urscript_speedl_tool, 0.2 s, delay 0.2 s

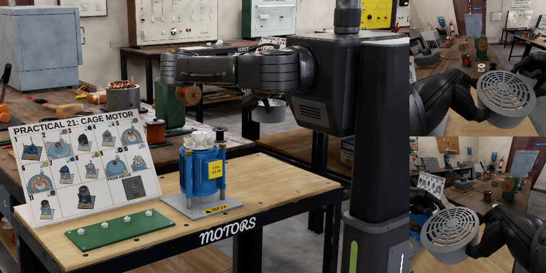R 248 386 1794, -38 79 -48, -78 0 63, 34, tips 10 8 104, 11 72 105, 6 37 57, -8 34 51, -18 34 46. L 180 386 1710, 38 79 48, 79 0 -62, 34, tips 9 -8 104, 11 -71 105, 5 -38 54, -8 -35 48, -18 -34 44. Base. Camera 1412, 0 27 96, 100 1 0

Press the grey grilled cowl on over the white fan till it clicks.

speedl(in_tool([0.174, 0.027, 0.117, -0.09, 0.01, 0.12]), a=5) # right
rq_move(197) # right
set_thumb([-0.001, 0.026, -0.001]) # right
set_index([-0.001, -0.021, -0.004]) # right
set_middle([0.000, 0.000, 0.000]) # right
set_ring([0.000, 0.000, 0.000]) # right
set_little([0.000, 0.000, 0.000]) # right
speedl(in_tool([-0.156, -0.045, -0.139, -0.11, 0.00, 0.13]), a=5) # left
rq_move(196) # left
set_thumb([0.000, 0.000, 0.000]) # left
set_index([0.000, 0.000, 0.000]) # left
set_middle([0.000, 0.000, 0.000]) # left
set_ring([0.000, 0.000, 0.000]) # left
set_little([0.000, 0.000, 0.000]) # left
set_base([0.000, 0.000, 0.00])
